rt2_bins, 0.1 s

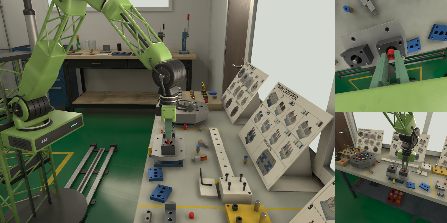R 843 -90 114, 0 0 -100, 35 -94 0, 16. Camera 1154 -875 535, -35 87 -35, 93 37 0

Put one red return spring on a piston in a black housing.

0 128 129 126 128 128 128 231
